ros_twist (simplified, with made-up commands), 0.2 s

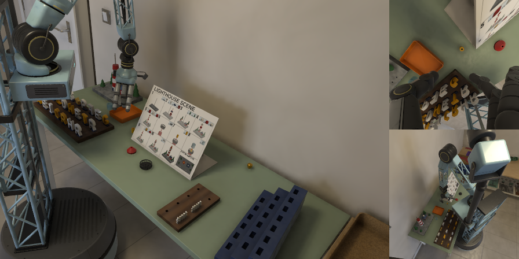R 398 170 175, -7 -1 -100, -24 -97 3, 71, tips 0 -48 176, 30 122 160, 0 46 178, -30 124 157. Base. Camera 332 -1312 951, 24 81 -54, 97 -24 8

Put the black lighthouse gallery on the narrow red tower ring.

twist: {linear: {x: 0.045, y: -0.269, z: -0.048}, angular: {x: 0.00, y: -0.11, z: 0.59}}
gripper: {position: 0.071}
thumb: {thumb_x: 0.000, thumb_y: 0.000, thumb_z: 0.000}
index: {index_x: 0.000, index_y: 0.000, index_z: 0.000}
middle: {middle_x: 0.000, middle_y: 0.000, middle_z: 0.000}
ring: {ring_x: 0.000, ring_y: 0.000, ring_z: 0.000}
cmd_vel: {linear: {x: 0.000, y: 0.000}, angular: {z: 0.00}}
